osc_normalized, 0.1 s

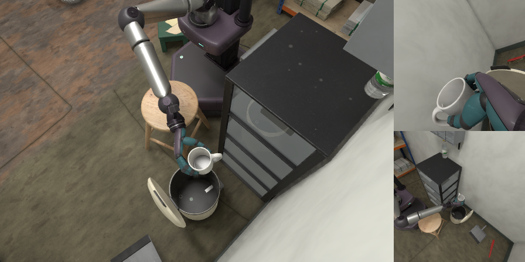R 568 512 720, -26 93 -25, 96 24 -13, 69, tips 14 6 124, 21 90 125, 4 92 125, -13 91 122, -28 88 110. Camera 736 711 1565, -25 -32 -91, -72 70 -4

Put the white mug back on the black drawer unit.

[-0.014, 0.005, 0.109, 0.013, -0.044, 0.027, -0.14, 0.000, 0.000, 0.000, 0.000, 0.000, 0.000, 0.000, 0.000, 0.000, 0.000, 0.000, 0.000, 0.000, 0.000, 0.000]
